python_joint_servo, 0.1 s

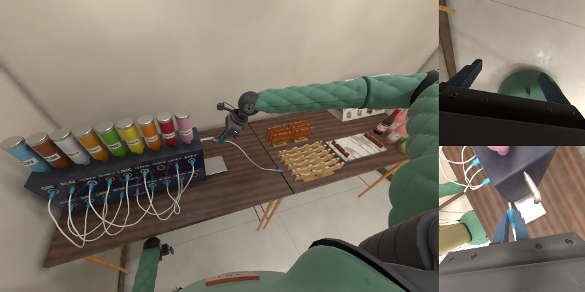R joints 90 61 -105 123 89 -48 -13, 651 -182 1090, 13 49 -86, 96 -29 -2, 13. L joints -12 5 -6 80 4 -67 6, 440 242 429, 0 0 -100, 0 -100 0, 110. Torso joints 849. Base. Camera 137 -26 1609, 66 -19 -72, -28 -96 0
right.servo_j([1.575, 1.064, -1.841, 2.151, 1.552, -0.830, -0.225])
right.gripper.move(0.013)
left.servo_j([-0.215, 0.090, -0.113, 1.402, 0.068, -1.176, 0.103])
left.gripper.move(0.110)
torso.move(0.849)
base.move(0.000, 0.000, 0.000)

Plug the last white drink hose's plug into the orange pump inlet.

right.servo_j([1.546, 1.051, -1.849, 2.175, 1.509, -0.808, -0.121])
right.gripper.move(0.000)
